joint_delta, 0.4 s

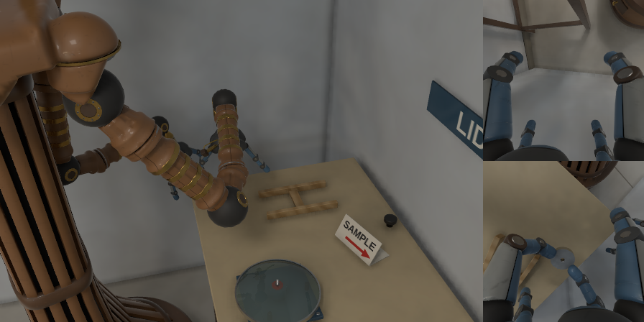R joints 27 35 -81 106 36 -108 2, 532 33 901, 1 1 -100, 46 89 1, 37, tips 0 -31 163, 120 0 176, 0 25 163, -129 0 171. L joints 9 -13 10 104 14 -74 6, 503 347 701, 33 -10 -94, -85 -45 -25, 195, tips 0 110 179, 110 0 179, 0 -110 179, -110 0 179. Torso joints 469. Base. Camera -99 -1219 1911, 39 72 -57, 86 -50 -5

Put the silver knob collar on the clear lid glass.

R668608340603609544589486t500506497i498500501m500492495r499500500 L500500500500499500500500 B500500500
